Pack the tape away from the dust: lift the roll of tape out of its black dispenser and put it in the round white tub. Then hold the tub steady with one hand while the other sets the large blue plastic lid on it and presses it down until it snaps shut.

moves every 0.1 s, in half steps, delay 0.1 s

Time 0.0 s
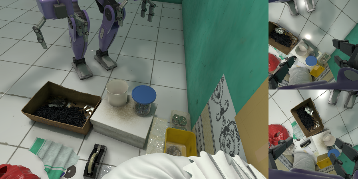C546 R436587390501600502581498559128e358517411 L500584436500600498580501560128e485549515

hold
Le481498495
Le449496488
Le428492482
Le425488479
Le427484475
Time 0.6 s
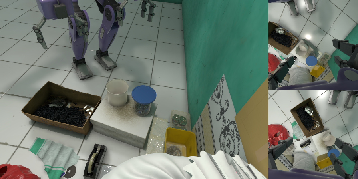C546 R436587390501600502581498559128e358517411 L500584436499600498580502560128e476549512

L500500500e427480472
Le429476471
Le439476473
hold
hold
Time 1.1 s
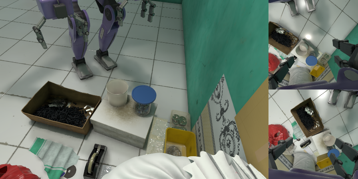C546 R436587390501600502581498559128e358517411 L500584436499600498580502560128e457543505

L500500500
hold
hold
R511510475497510500460
R523524447493520498460
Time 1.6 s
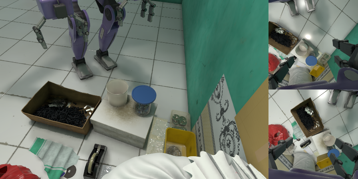C546 R437588390501600502581498558128e358517411 L500584436500600498580501560128e456543504

R531534425490526498460
R533538415489532499500
R537538410487536497500
R539538406485536497460
R537536404485534497460
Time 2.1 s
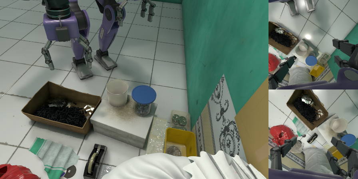C546 R446597369502600493595500532100e371525409 L500584436500600498580501560128e457543504

R536534403485534497465
R538536401485536497500
R540538404486536496500
R543538407486536496500
R542536410485534497500
